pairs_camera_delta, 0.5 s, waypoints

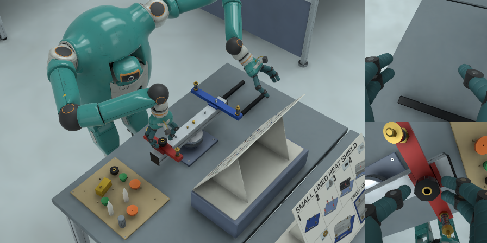R -74 68 1869, 3 69 73, -91 33 -27, 41, tips 0 -30 146, 12 28 146, -12 29 147. L 372 -148 2134, 68 69 24, -46 66 -59, 90, tips 0 54 146, 12 -53 147, -12 -53 146. Base. Camera 1560, -3 -69 -73

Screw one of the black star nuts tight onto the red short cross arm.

R: position x=+0 y=+0 z=+0 rotation rx=-2.2 ry=-41.6 rz=-43.9 thumb thumb_x=+0 thumb_y=+0 thumb_z=+0 index index_x=+0 index_y=+0 index_z=+0 middle middle_x=+0 middle_y=+1 middle_z=+0 | L: position x=+0 y=+0 z=+0 grip=+1 thumb thumb_x=+0 thumb_y=+0 thumb_z=+0 index index_x=+0 index_y=+0 index_z=+0 middle middle_x=+0 middle_y=+0 middle_z=+1 | base forward=+0 left=+0 turn_left=+0.0
